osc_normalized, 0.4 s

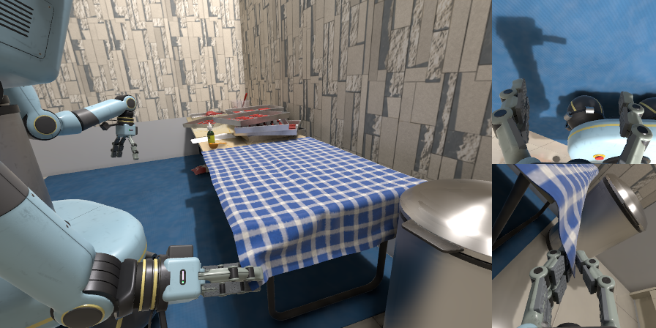R 119 -546 285, 72 -63 -28, -29 -64 72, 2. L 465 242 303, -24 0 -97, 0 -100 0, 104. Camera -158 -704 582, 82 47 -32, 48 -88 -7

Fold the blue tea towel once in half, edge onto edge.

[-0.031, -0.029, 0.124, -0.274, 0.229, 0.218, 1.00, 0.000, 0.000, 0.000, 0.000, 0.000, 0.000, -1.00]
